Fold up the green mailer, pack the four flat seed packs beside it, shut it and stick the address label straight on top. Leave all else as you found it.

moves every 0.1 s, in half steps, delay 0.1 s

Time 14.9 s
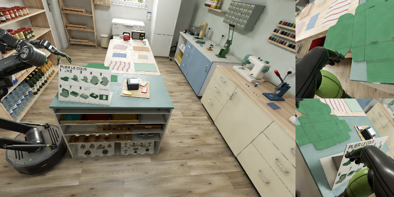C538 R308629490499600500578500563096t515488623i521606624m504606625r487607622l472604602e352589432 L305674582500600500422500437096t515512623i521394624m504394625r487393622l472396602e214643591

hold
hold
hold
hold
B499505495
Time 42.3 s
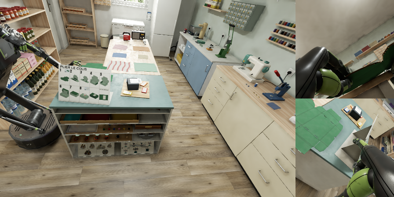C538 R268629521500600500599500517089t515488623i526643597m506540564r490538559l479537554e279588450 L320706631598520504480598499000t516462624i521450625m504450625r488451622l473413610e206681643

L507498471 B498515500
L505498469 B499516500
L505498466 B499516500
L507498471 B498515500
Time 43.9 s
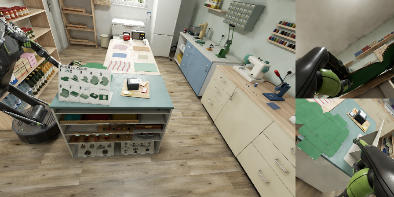C538 R263629538500600500599500517089t515488623i526643597m506540564r490538559l479537554e275588467 L320706632598520504480598499000t516462624i521450625m504450625r488451622l473413610e205686652

hold
hold
L492498499500502500500
L484498500500504500500
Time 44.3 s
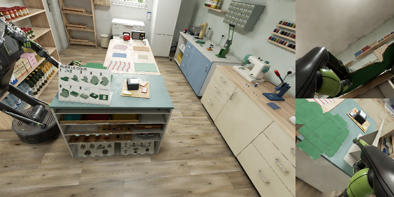C538 R263629538500600500599500517089t515488623i526643597m506540564r490538559l479537554e275588466 L319706632598520504480598499000t516462624i521450625m505450625r487452621l472413610e205686653

L476498502500506500500
L470496505500508500500
L470496508500510500500
L471498512499510498500
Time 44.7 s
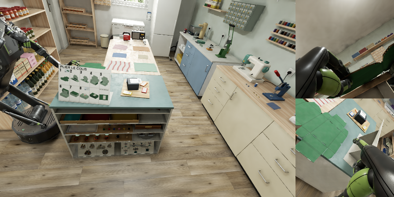C538 R263629538500600500599500517089t515488623i526643597m506540564r490538559l479537554e275588466 L314706632598520498480598501000t516462624i521450625m505450625r487452621l472413610e201683657

L472500516499516498500
L473498518500522500500
L480496517500520500500
L486498512500514500500e511474525
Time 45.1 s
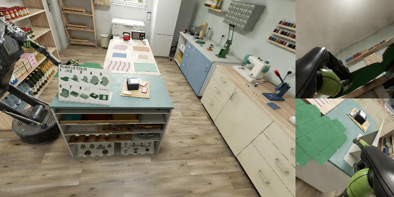C538 R263629538500600500599500517089t515488623i526643597m506540564r490538559l479537554e275588466 L308706636597520485481598503000t516462624i521450625m505450625r487452621l472413610e199678663

L494496505500508500500
hold
hold
L493498495
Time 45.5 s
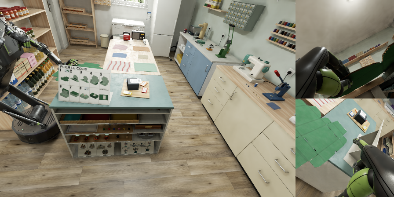C538 R263629538500600500599500517089t515488623i526643597m506540564r490538559l479537554e275589466 L307706637596520482481598504000t516462624i521450625m505450625r487452621l472413610e201676665

L489496493
L485494495
L482494494
L481494493
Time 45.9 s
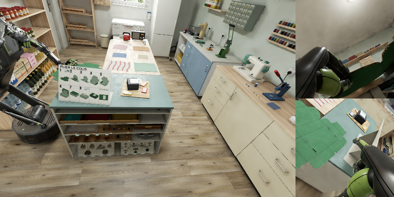C538 R263629538500600500599500517089t515488623i526643597m506540564r490538559l479537554e275588466 L305706636596520482481598504000t516462624i521450625m505450625r487452620l472413610e199675666

L482494492
L486492493500502500500
L489494496r501504498
L492496497
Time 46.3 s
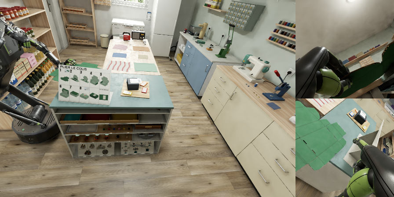C538 R263629538500600500599500517089t515488623i526643597m506540564r490538559l479537554e275589466 L302705635596520481481598504000t516462624i521450625m505450625r487452620l472413610e197674667

hold
hold
L499500498t503474489i498514494m500503499r501503499l501499500
L497502497t501491497i499505498m500501499r500501500l500499500
L497502497t500501500i501499500m500499500r500499500
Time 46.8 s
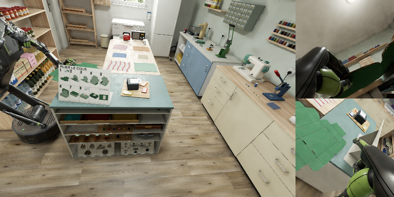C538 R263629538499600500599500517089t515488623i526643597m506540564r490538559l479537554e275589466 L301705634596520481481598504000t516462624i518449625m505450625r488452621l472412610e196674667

L497502497t500503500i502497500m500497500r500496500l500497499
Lt500504500i501493501m500495500r500497499l500496498
Lt500516499i501481499m500484500r498478500l500491496
Lt500527500i501473500m500474501r498474501l499477488
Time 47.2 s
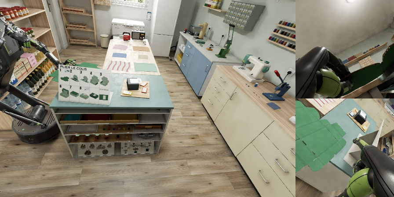C538 R263629538500600500599500517089t515488623i526643597m506540564r490538559l479537554e275589466 L301706634596520481480598504007t516467624i521444626m505445625r487448620l471410609e197675667

Lt500521500i500480500r498475501l500481490
Lt499510500i500486500m500485500r500487501l500490494
Lm500493500r501493500l501498499
Lr501496500l501503502
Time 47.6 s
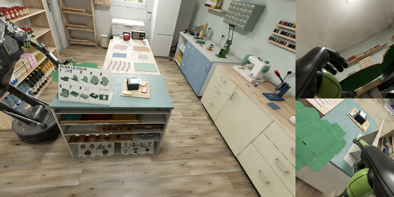C538 R263629538500600500599500517089t515488623i526643597m506540564r490538559l479537554e275589466 L301706634596520481480598504054t515490624i521420626m505421626r486421622l471393600e197674667

L492496499m500498500r501497500l501503502
L484494500500498503500l501505503
L473490502500496503500l501506503
L461486504501494504500l501507504
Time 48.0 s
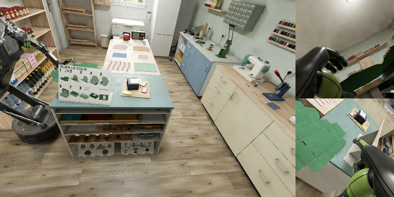C538 R263629538499600500599500517089t515488623i526643597m506540564r490538559l479537554e275589466 L299705634596521482479598504058t515490624i521416626m504417626r487416622l472398604e194673668

L456486506502492506500l500507503
L457486505500492506500l500506503
L464488504501494504500l500506502
L473490502501496504500l499504501
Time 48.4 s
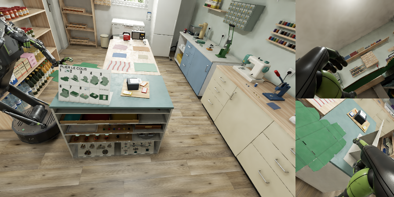C538 R263629538500600500599500517089t515488623i526643597m506540564r490538559l479537554e275589466 L290703636596525487475597503058t515490624i521416626m504417626r487416622l472408608e186667672

L484492500
Ll500502500
Ll501502500
L499498498
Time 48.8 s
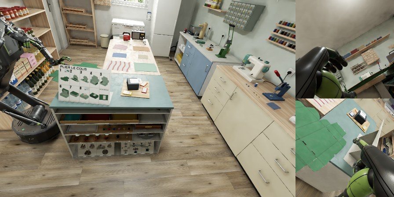C538 R263629538500600500599500517089t515488623i526643597m506540564r490538559l479537554e275589466 L287702637596527489473596503058t515490624i521416626m504417626r487416622l473414609e185666673

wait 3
L497498500
hold
hold
R499500496 Lt500499500i500501500m500502500r500501500l500501500
R497508490500498500500e491500484 L496490495502502506500t500495500i500505500m500505500r500505500l500505500
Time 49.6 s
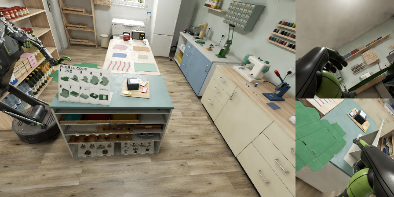C538 R263629538500600500599500517089t515488623i526643597m506540564r490538559l479537554e275589466 L287702637596527489473596503058t515490624i521416626m504417626r487416622l473414609e185666673

R497508490 L494482490503504510500m500505500
R496502493500498500500 L495486491502502509500t500495500i500505500m500506500r500505500l500505500
Lt500496500i500505500m499506500r500505500l500505500
Lt500496500i500506500m499506500r500505500l500505500
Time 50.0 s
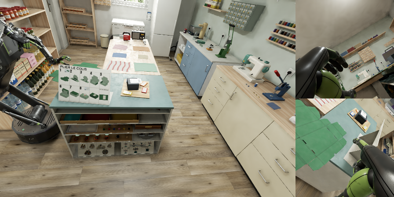C538 R263631537499600500598501518089t515488623i526643597m506540564r490538559l479537554e273589464 L286700636594532488468595505046t515484624i521422626m504423626r487422622l473420609e184662676

L499498498t500496500i500506500m500506500r500506500l500505500
Lt500496500i500506500m500506500r500506500l500505500
Lt500496500i500506500m500506500r500506500l500505500
Lt500496500i500506500m500506500r500506500l500505500
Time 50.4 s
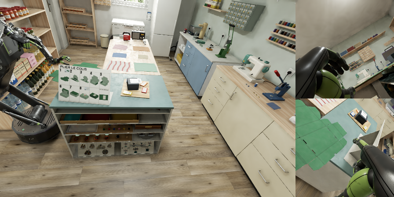C538 R263631537499600500598501518089t515488623i526643597m506540564r490538559l479537554e273589464 L286700636594532488468595505034t515479624i521430626m504431626r487430622l473427609e184662676

Lt500495500i500506500m500506500r500506500l500505500
Lt500495500i500506500m500506500r500506500l500505500
Lt500495500i500506500m500506500r500506500l500505500
Lt500495500i500506500m500506500r500506500l500505500
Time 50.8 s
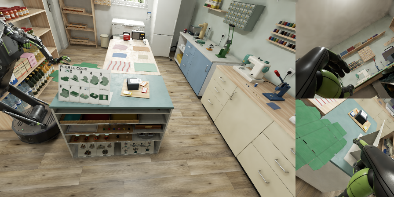C538 R263631537499600500598501518089t515488623i526643597m506540564r490538559l479537554e273589464 L286700636594532488468595505022t515475625i521437626m504438626r487436622l472432609e184662676

Lt500495500i500506500m500506500r500506500l500505500
Lt500495500i500506500m500506500r500506500l500505500
Lt500495500i500507500m500506500r500506500l500505500
Lt500494500i500506499m500504499r500505499l500505500
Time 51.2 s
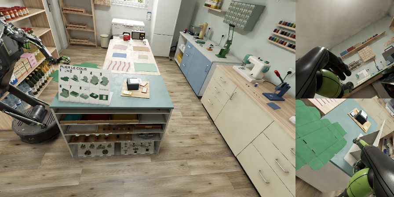C538 R263631537499600500598501518089t515488623i526643597m506540564r490538559l479537554e273589464 L286700636594532488468595505007t515468625i521445626m504446626r487445622l472440609e184662676

Lt500494500l500506500
R509502495e494500487 L497490497501502504500t500494500
R523510490500496500500e487506472 L498480491502504509500t500494500l501503500
R538520486500494500500 L499470483504508517500t500497499m500501500
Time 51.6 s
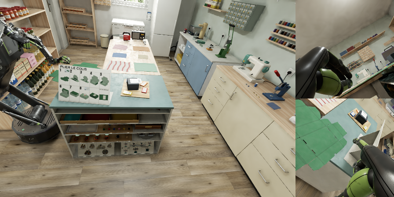C538 R265631537499600500598501519089t515488623i526643597m506540564r490538559l479537554e272589461 L286699635593534487466594505000t515461625i521449625m504449625r487449621l472446609e184660677

R553532481500492500500e492548454 L499462474506510526500t501489496i499506498m500503499
R554540483500490500500 L502456469508510530500t502478490i498512495m501506497
R545546485502488499500 L508456467508512530500t504469484i498518492m501508496
R541552489502486499500 L511462464508512530500t505470484i498518491m501507496
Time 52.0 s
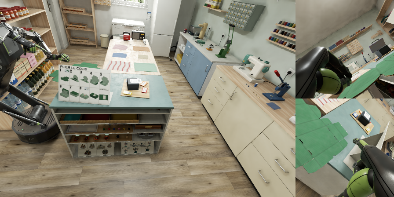C538 R276639534499600499597501525089t515488623i526643597m506540564r490538559l479537554e271601452 L286692630583553483449585512000t514456623i521449625m504451625r487449621l473447609e183647682

R536558490502484499500 L514470464508512530500i499519491
R529562491502484499500 L517478464508512528500t505473485
R525562492502486499500 L521484466508510525500
R520562493502486499500 L525488465508510525500
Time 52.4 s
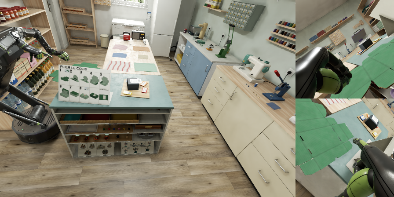C538 R283652532499600500593501537089t515488623i526643597m506540564r490538559l479537554e268613446 L290687622568571480433571522000t514454622i521449626m505451625r487449621l473447609e188644684

R516560491502488499500 L528492463508512522500
R513558491500488500500 L530496461510512521500
R511558491500488500500 L536498456511512522500
R508560488502488499500 L542500451512512524500
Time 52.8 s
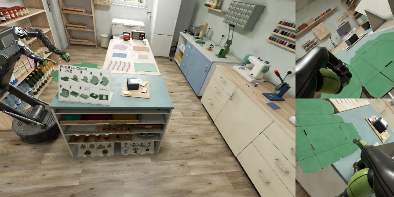C538 R287666530499600499589502546089t515488623i526643597m506540564r490538559l479537554e265621442 L296687614553582479424557533000t514454622i521449626m505451625r487449621l473447609e202643683

R503562485502486499500 L549500440515514524500e612476480
R496564480502486499500 L557500431516514525500
R491564474502488499500 L562498428515514527500
R488566471500488500500 L561500430514514525500
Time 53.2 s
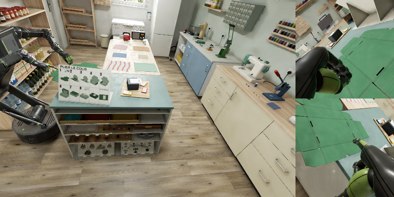C538 R288680527499600500584501555089t515488623i526643597m506540564r490538559l479537554e258628436 L307688601534593484420537546000t514454622i521449626m505451625r487449621l473447609e228638676

R484566472500488500500 L559502431514514525500
R482566473500488500500 L558506435515512527500
R481566477502490499500 L557508441512512524500
R479568481502490499500 L554512446510512518500
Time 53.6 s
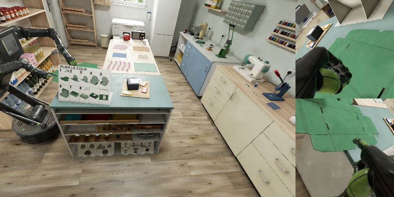C538 R285696521499600500578501562089t515488623i526643597m506540564r490538559l479537554e251632431 L321690586514599492420515557000t514454622i521449626m505451625r487449621l473447609e250629660

R477568485500492500500 L553518455509512513500
R477564488500492500500 L555528463509510511500
R479556491500494500500 L549532471506508508500
R483542496500496500500 L537526479504506505500
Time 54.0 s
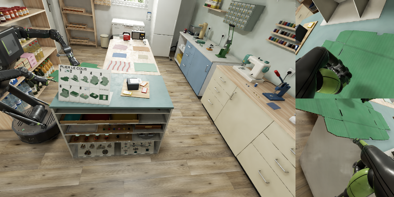C538 R281709518499600500575501567089t515488623i526643597m506540564r490538559l479537554e248635431 L331695578503600498423504564000t514454622i521449626m505451625r487449621l473447609e260629647

R487524500 L522516489501504502500
R494508502
hold
L497496503502500499500
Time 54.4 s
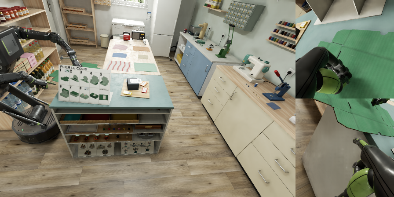C538 R279716517499600500573501568089t515488623i526643597m506540564r490538559l479537554e247638431 L337699574500600500426500567000t514454622i521449626m505451625r487449621l473447609e264633639

hold
hold
hold
hold
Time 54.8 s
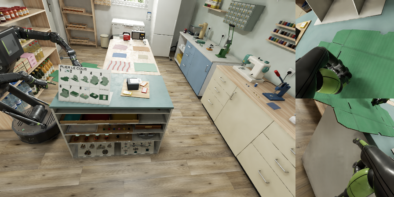C538 R279716517499600500573501568089t515488623i526643597m506540564r490538559l479537554e248638431 L337699574501600501426500567000t514454622i521449626m505451625r487449621l473447609e264633639

R498496504 L497498505
hold
hold
L497498500
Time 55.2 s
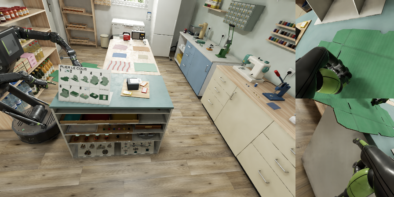C538 R279715517499600500573501568089t515488623i526643597m506540564r490538559l479537554e248638431 L337699575501600501426500567000t514454622i521449626m505451625r487449621l473447609e264633640

hold
R498498501
R502500506 L498502501
R508504512e518502511 L498504501
R514504517 L498508501
